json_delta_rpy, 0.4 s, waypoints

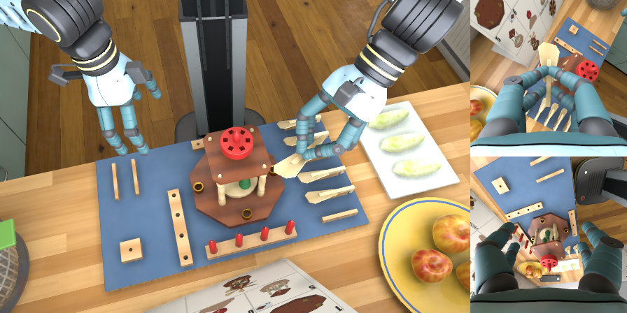R 509 -138 243, 3 17 -98, -99 14 0, 99, tips 19 -58 131, 19 58 131, -19 58 131, -19 -58 131. L 602 132 271, 30 -52 -80, -75 -64 14, 0, tips 19 5 130, 19 -6 131, -19 -10 130, -19 10 130. Base. Camera 886 -4 738, -51 4 -86, 8 100 0

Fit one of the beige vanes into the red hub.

{"right": {"position": {"x": 0.0, "y": -0.4, "z": 0.1}, "thumb": {"thumb_x": 0.0, "thumb_y": -0.1, "thumb_z": 0.0}, "index": {"index_x": 0.0, "index_y": -0.6, "index_z": 0.0}, "middle": {"middle_x": 0.0, "middle_y": -0.5, "middle_z": 0.0}, "ring": {"ring_x": 0.0, "ring_y": 0.5, "ring_z": 0.0}}, "left": {"position": {"x": -23.1, "y": -124.5, "z": -8.6}, "rotation": {"roll": -5.8, "pitch": 2.1, "yaw": 14.5}, "thumb": {"thumb_x": 0.0, "thumb_y": -7.2, "thumb_z": -3.8}, "index": {"index_x": 0.0, "index_y": 11.9, "index_z": -6.2}, "middle": {"middle_x": 0.0, "middle_y": 9.3, "middle_z": -3.7}, "ring": {"ring_x": 0.0, "ring_y": -8.5, "ring_z": -4.2}}}
